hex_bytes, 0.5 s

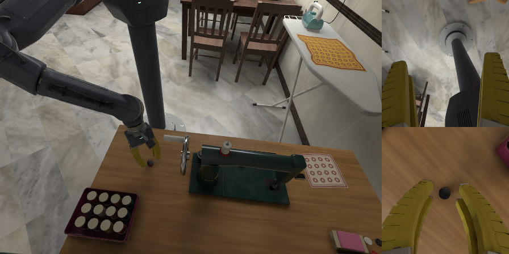R -138 649 344, 21 93 -31, -83 0 -56, 41. L -12 205 769, 0 100 0, -94 0 -35, 110. Camera 698, 4 78 63, 100 -5 0

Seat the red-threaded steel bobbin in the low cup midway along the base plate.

7E1807962800800800B658007FF800800800800000
